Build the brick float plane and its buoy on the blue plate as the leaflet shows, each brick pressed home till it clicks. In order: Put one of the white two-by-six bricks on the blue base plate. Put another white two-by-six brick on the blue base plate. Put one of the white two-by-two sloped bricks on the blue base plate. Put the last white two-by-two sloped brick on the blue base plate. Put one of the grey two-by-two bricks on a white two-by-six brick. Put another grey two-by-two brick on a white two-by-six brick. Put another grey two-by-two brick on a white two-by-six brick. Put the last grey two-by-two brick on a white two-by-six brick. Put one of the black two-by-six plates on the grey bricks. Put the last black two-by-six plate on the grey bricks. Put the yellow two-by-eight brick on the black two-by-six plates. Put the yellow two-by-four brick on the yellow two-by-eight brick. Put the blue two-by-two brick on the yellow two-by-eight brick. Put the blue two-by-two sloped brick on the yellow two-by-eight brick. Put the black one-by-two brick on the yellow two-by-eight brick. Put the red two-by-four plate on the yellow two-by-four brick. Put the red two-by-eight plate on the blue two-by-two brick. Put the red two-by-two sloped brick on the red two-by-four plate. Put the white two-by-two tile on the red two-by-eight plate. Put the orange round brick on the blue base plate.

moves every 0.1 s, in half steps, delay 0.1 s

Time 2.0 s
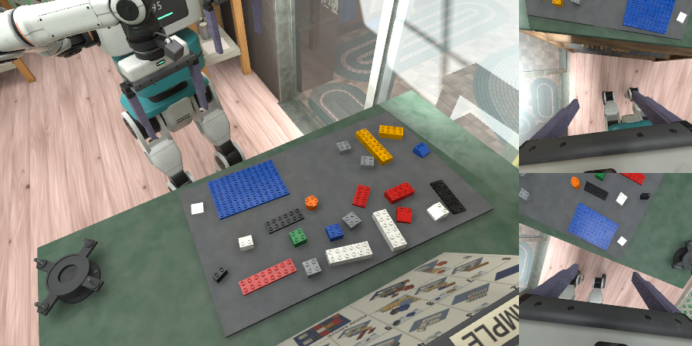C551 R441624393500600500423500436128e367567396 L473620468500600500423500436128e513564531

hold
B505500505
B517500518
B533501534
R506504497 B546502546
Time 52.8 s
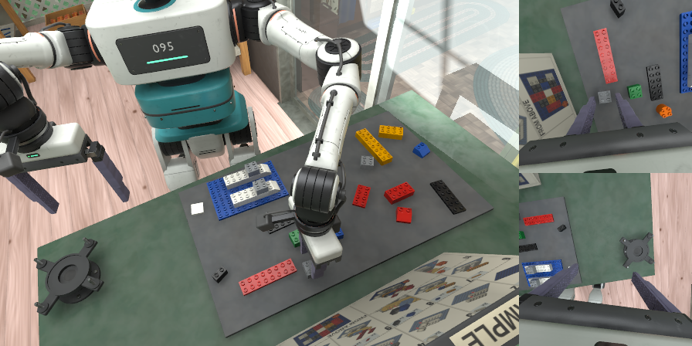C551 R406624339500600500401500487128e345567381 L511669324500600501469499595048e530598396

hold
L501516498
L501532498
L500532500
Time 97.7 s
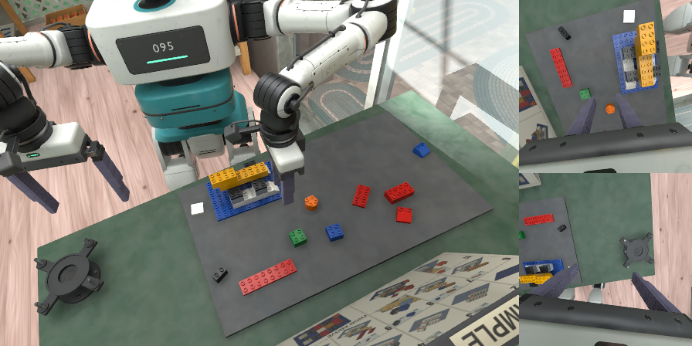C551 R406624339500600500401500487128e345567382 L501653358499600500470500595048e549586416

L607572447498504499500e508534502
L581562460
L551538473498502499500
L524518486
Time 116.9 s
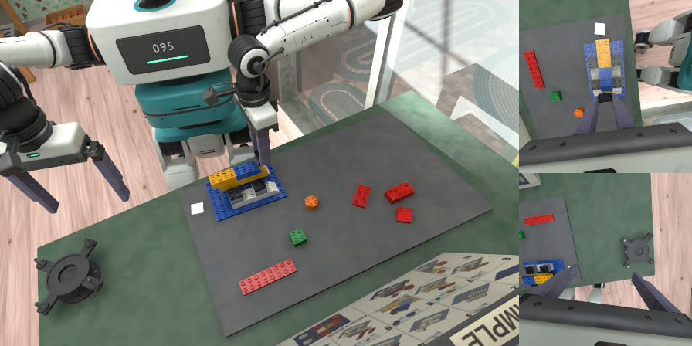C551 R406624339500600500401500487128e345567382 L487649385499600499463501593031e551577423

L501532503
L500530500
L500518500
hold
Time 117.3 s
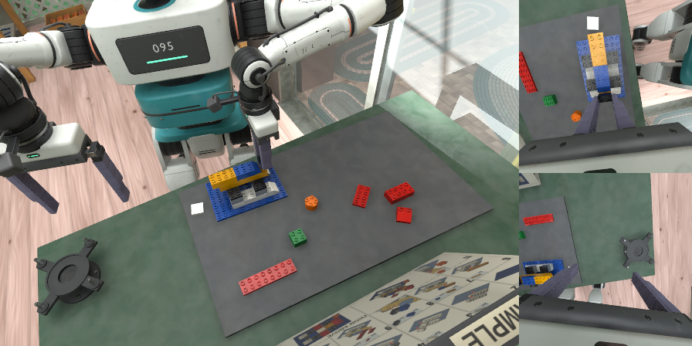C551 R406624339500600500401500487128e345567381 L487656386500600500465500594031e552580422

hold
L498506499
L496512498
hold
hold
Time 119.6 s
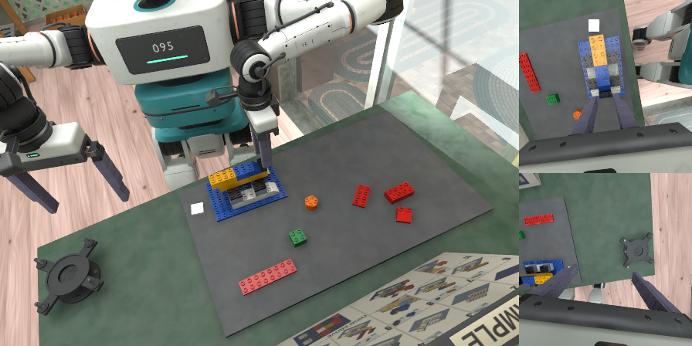C551 R406624339500600500401500487128e345567381 L488652385500600500467500594039e552579423

L585498478500530500540e534520553
L613500473500540500540e536532559
L626504471500544500540e533534560
L629520469499546497533e529538555
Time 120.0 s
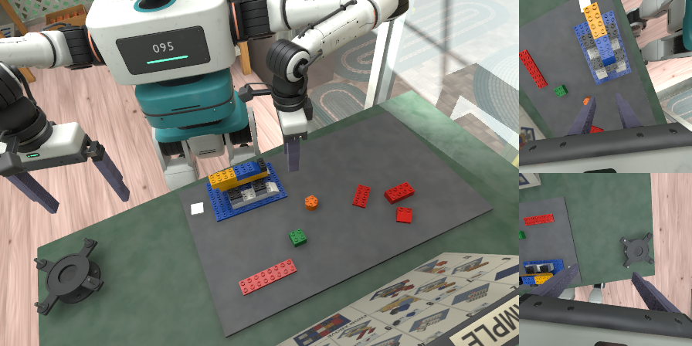C551 R406624339500600500401500487128e345567382 L507651380499600500491500600057e559583433

L629540469499548497500e519534540
L629562469499548497500e513530530
L621576471498544499500
L595566477498534499500
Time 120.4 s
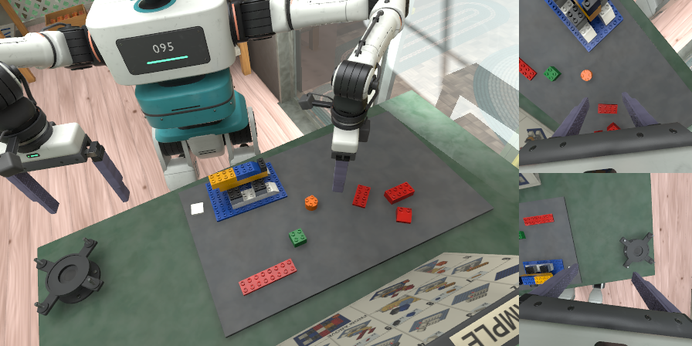C551 R406624339500600500401500487128e345567382 L535661374499600500526500597080e563591443

L563542485499522497500
L530520491497512496500
L509506496
hold
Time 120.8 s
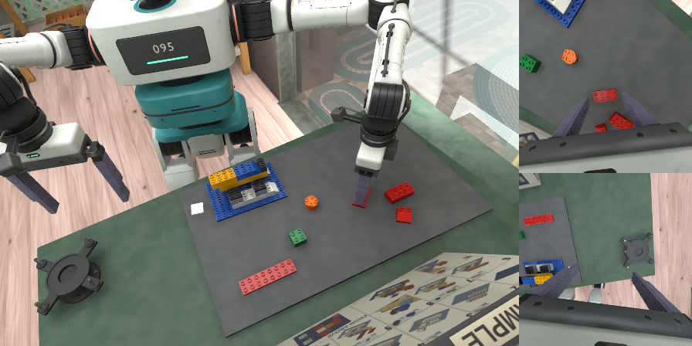C551 R406624339500600500401500487128e345567382 L547669371500600500540500592080e564594444

hold
L498522499
L498540499
L500540500
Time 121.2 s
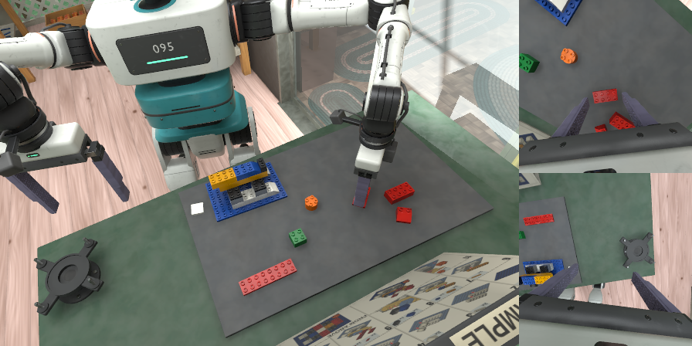C551 R406624339500600500401500487128e345567382 L547672371500600500540500592080e564595444

L501528498
L500516500
L500506500500500500460
L500502500500500500460
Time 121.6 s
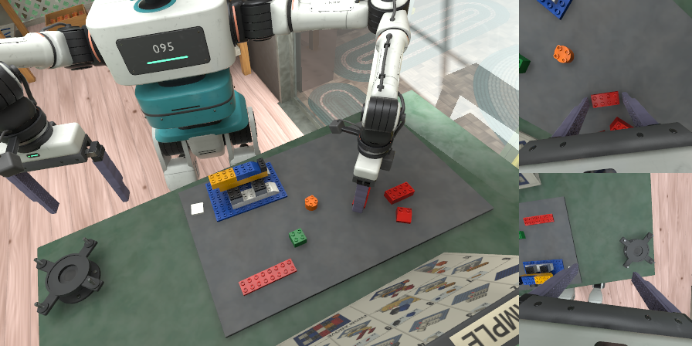C551 R406624339500600500401500487128e345567382 L547677371500600500540500592080e564596443

L498500499500500500460
hold
L500500500500500500460
L500500500500500500490
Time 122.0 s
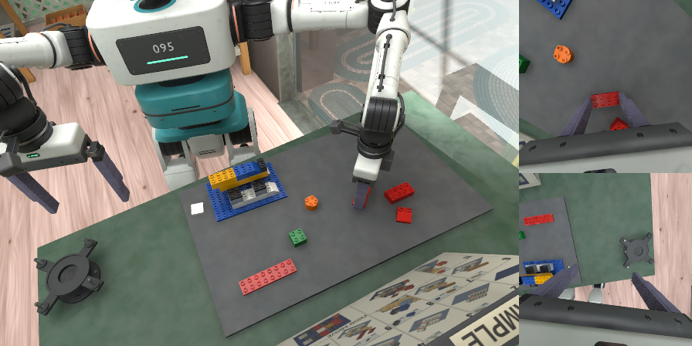C551 R406624339500600500401500487128e345567382 L547677371500600500540500592063e564596443

L497498501500498500490
L479480500500494500490
L454454500500490500500
L417422502502482501500e492468482
L386400503502472501500e487458470
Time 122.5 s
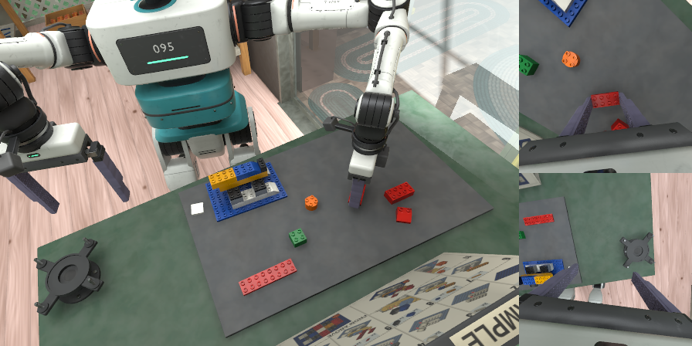C551 R406624339500600500401500487128e345567382 L542673371500600499535500593063e564595442

L373400507502468501500e479452456
L368418507502468501500e471452445
L366450506502468501500e462456436
L366480506502468501500e455462429
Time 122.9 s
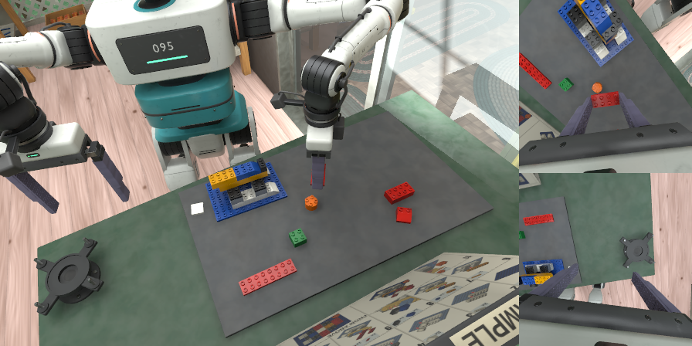C551 R406624339500600500401500487128e345567381 L516652372500600499514501599063e559585433

L367494504502468501500e448466425
L367500504501468503500e437466424
L366502506501468503500
L367500504499470502500
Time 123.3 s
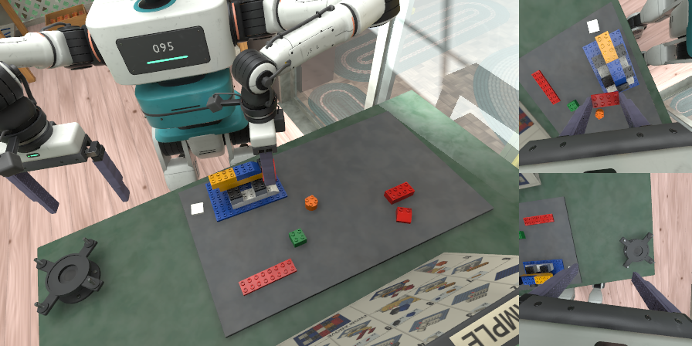C551 R406624339500600500401500487128e345567382 L487650373501600500489500599063e547577417

L379502504499472502500
L400506504501476503500e427482450
L436516504501484503500
L470520500
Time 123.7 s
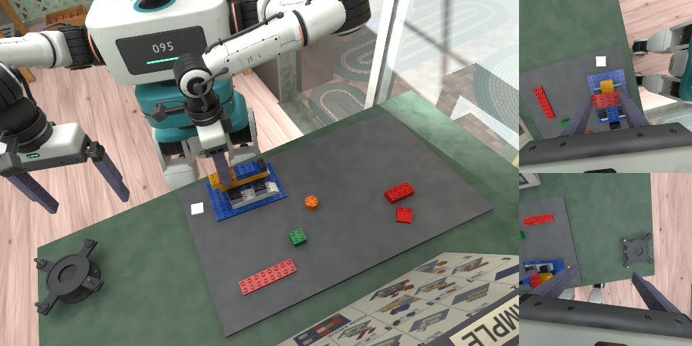C551 R406624339500600500401500487128e345567382 L461650375501600500469500595063e529572403

L491514500
L498506499499500502500
hold
hold
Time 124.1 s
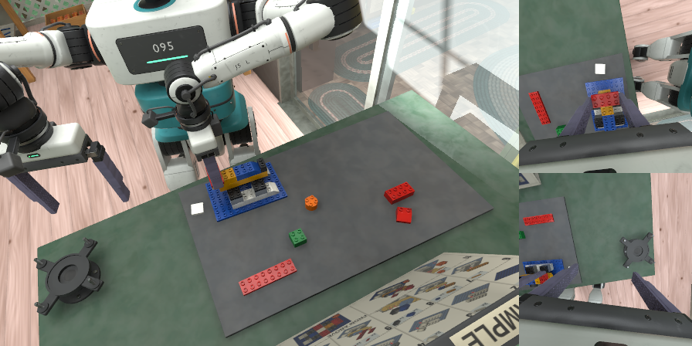C551 R406624339500600500401500487128e345567381 L457653375500600500466500594063e526572401

L501506498
L499510497
L498508499
hold
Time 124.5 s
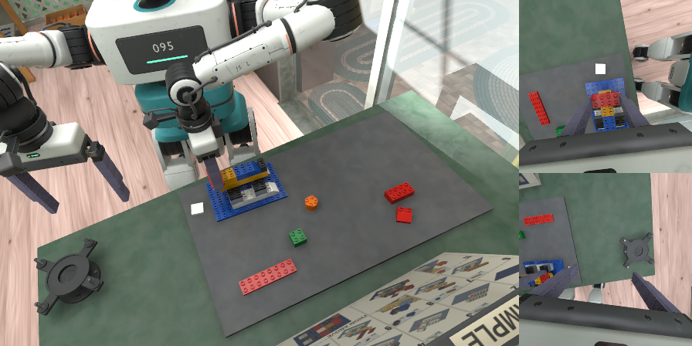C551 R406624339500600500401500487128e345567381 L457654375500600500466500594063e526573400

hold
L500514500
L500524500
L500522500
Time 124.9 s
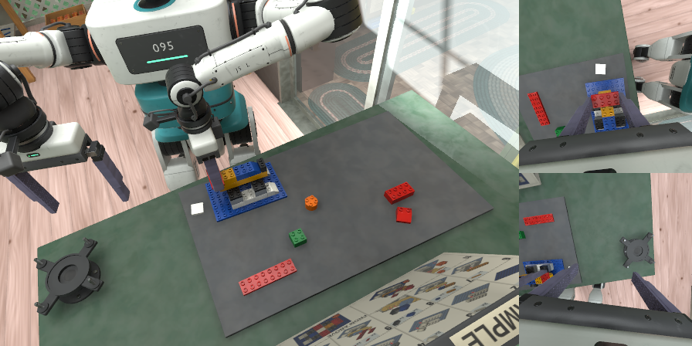C551 R406624339500600500401500487128e345567381 L457655375500600500466500594063e526573400

L500520500
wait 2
L500510500
L500502500500500500510
L500500500500500500508
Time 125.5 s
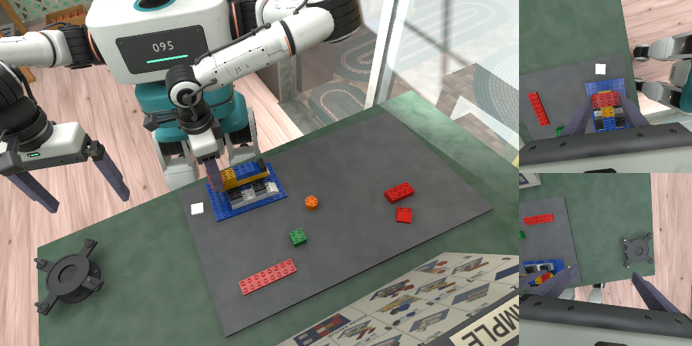C551 R406624339500600500401500487128e345567381 L457655375500600500466500594063e526574400

hold
hold
L500496500
L500482500
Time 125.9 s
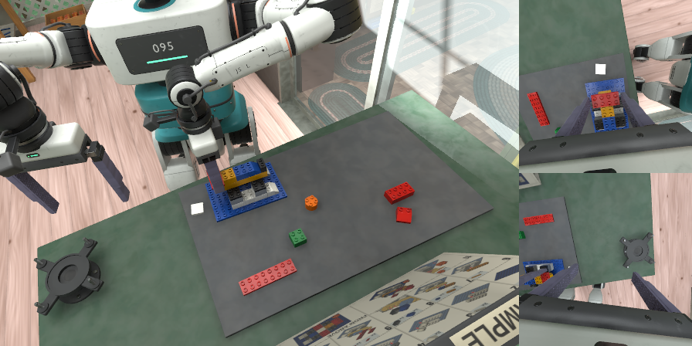C551 R406624339500600500401500487128e345567382 L457655375500600500466500594071e526574400

L501468498
L503472495
L508484486
L525494454500498500500e505502503
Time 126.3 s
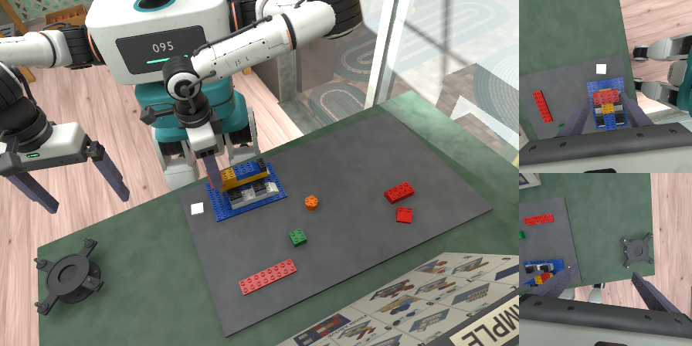C551 R406624339500600500401500487128e345567381 L457650374500600500466500594071e527572401

L543500423500496500477e507512499
L557502401e504520493
L564508389500496500500e498526487
L564526384e487532479
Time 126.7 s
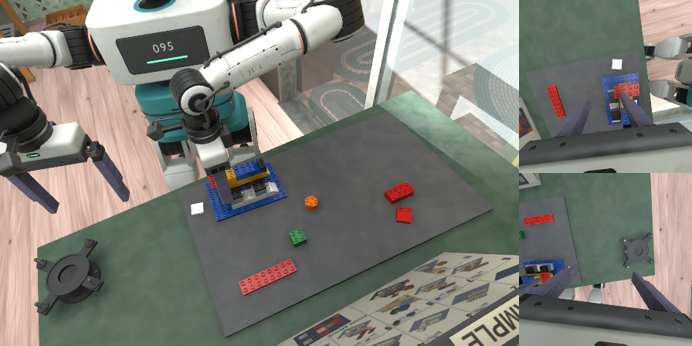C551 R406624339500600500401500487128e345567382 L466649359500600500464500593061e528574401

L565548383498496499500e477542471
L564568384e467552465
L561580390498498499500e456560464
L547568414498498499500
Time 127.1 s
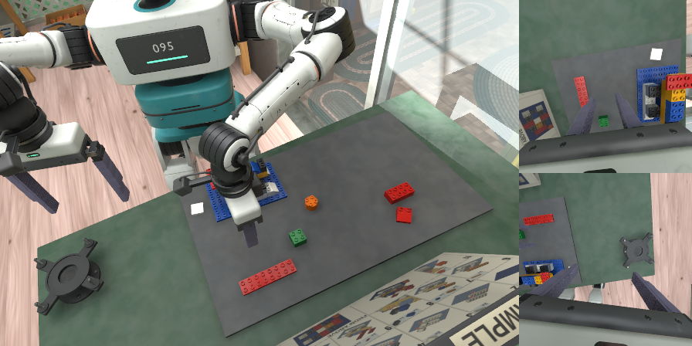C551 R406624339500600500401500487128e345567382 L480658334500600501462499592048e523584395

L531544444
L514520471
hold
hold
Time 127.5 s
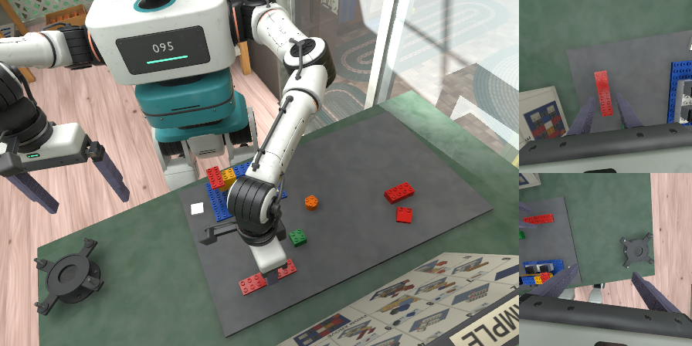C551 R406624339500600500401500487128e345567382 L487669321500600502461498592048e515593389

hold
L500520500498498499500
L498540499
L498540499
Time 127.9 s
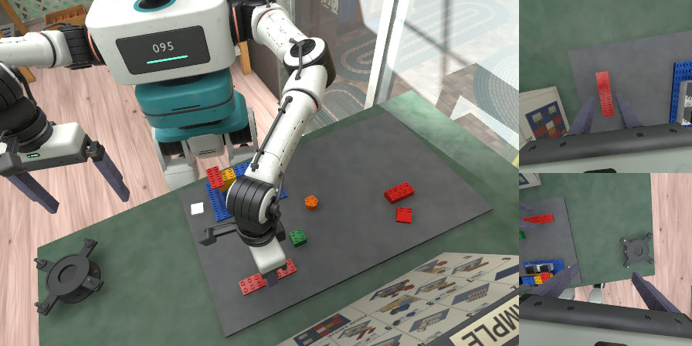C551 R406624339500600500401500487128e345567382 L487670320500600500460500592048e515593389

L498526499
L499514502
L500508500500500500460
L501502498500500500460
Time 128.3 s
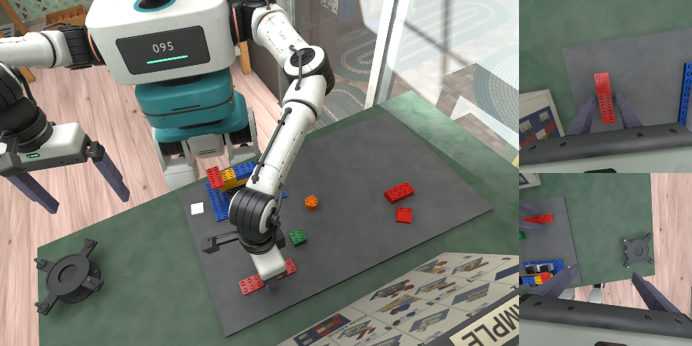C551 R406624339500600500401500487128e345567381 L487677321500600500460500592048e515597389

L500500500500500500460
hold
L500500500500500500464
hold
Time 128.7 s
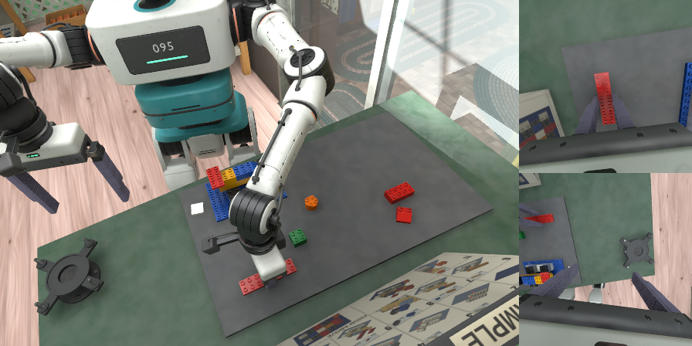C551 R406624339500600500401500487128e345567381 L487677320500600500460500592031e515597389

L499498502500498500500
L496484516500488500500
L492464535500476500500
L485436565499454502500e553442529
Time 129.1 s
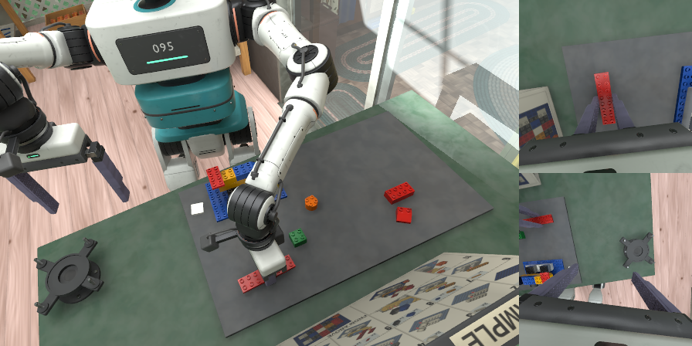C551 R406624339500600500401500487128e345567381 L486675323501600500454501589031e516596390

L476414589501436503500e558422544
L474406605502424501500
L473414611504420500500
L472442613504420500500
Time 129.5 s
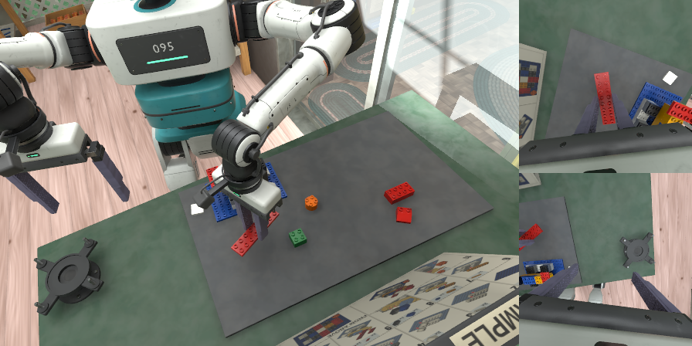C551 R406624339500600500401500487128e345567382 L481657342500600498418501557031e528581399

L472470613504420502500e529454543
L472488613504418502500e523458540
L473496611504420502500e517466535
L477502595504432502500e511476526
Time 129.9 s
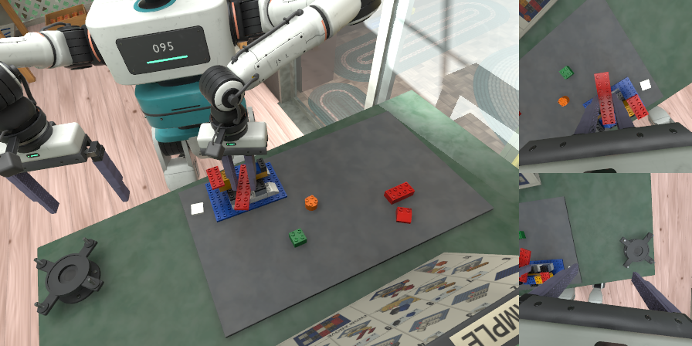C551 R406624339500600500401500487128e345567381 L475650367500600498400500499031e536570409

L482504574504446502500e505482519
L487508543504468502500e500490509
L495512518503486499500e498498499
L499510506
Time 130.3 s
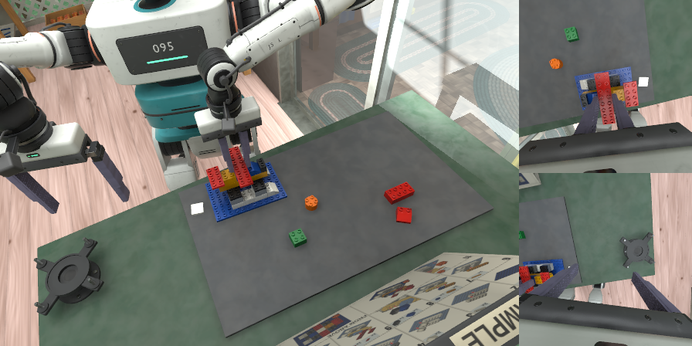C551 R406624339500600500401500487128e345567382 L472651380500600499405500467031e537566413

hold
L500502500
hold
hold
L499506497
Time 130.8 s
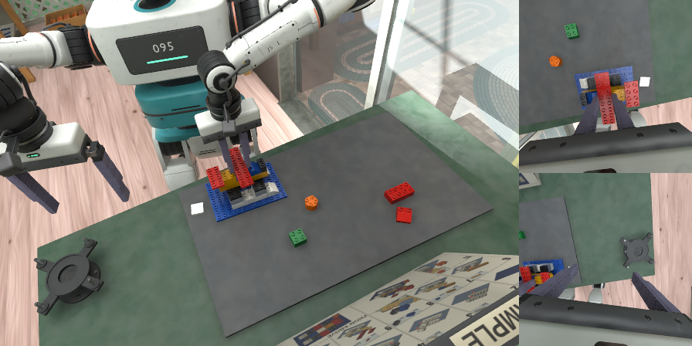C551 R406624339500600500401500487128e345567382 L472653380500600500406500466031e537566413

L500512496
L499510497
hold
hold
L500502500499500502510
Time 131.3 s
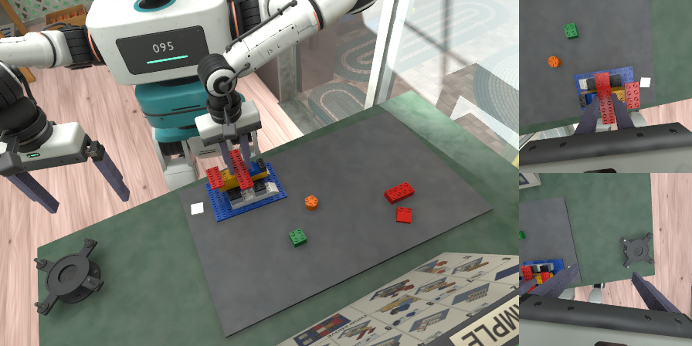C551 R406624339500600500401500487128e345567382 L472654380500600500406500466031e537567412

L500502500499500502508
hold
hold
hold
hold
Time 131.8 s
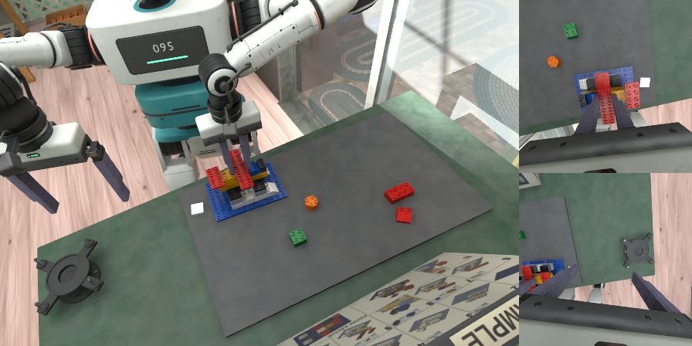C551 R406624339500600500401500487128e345567382 L472654380500600500406500466031e537567412

hold
hold
L501494498
L501478498
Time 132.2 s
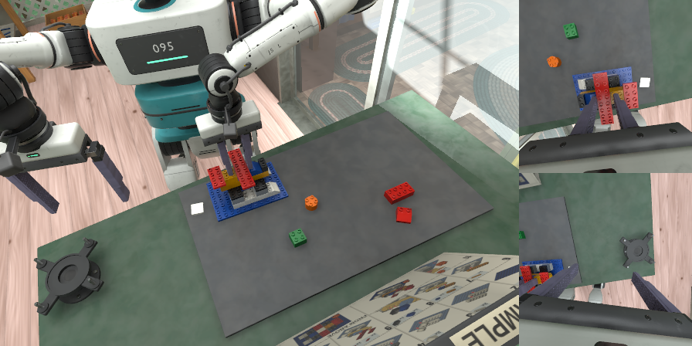C551 R406624339500600500401500487128e345567382 L472654380500600500406500466039e537567412

L500472500500500500473
L499484502
hold
hold
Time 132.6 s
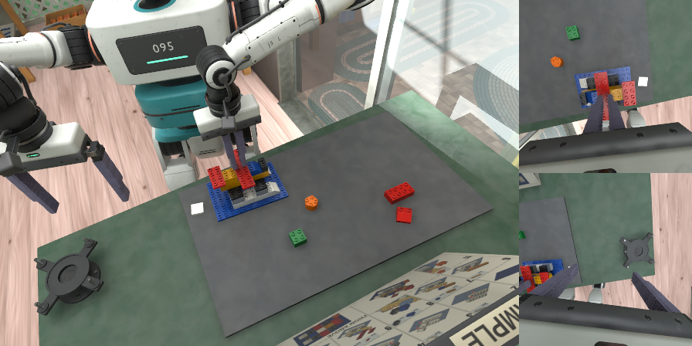C551 R406624339500600500401500487128e345567382 L472650380500600500406500466012e537566413

L500504500
L499510502
L499518502
L500524500
L500522500
